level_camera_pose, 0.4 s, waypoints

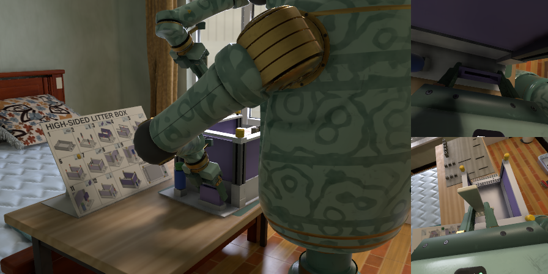R -6 87 1213, 46 71 54, 76 0 -65, 21. L 23 435 1079, 34 87 37, 75 -1 -66, 78. Base. Camera 1265, 0 23 97, 100 0 0
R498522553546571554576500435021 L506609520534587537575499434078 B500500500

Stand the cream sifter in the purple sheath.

R498522553546571554576500435000 L506609520534587537575499434098
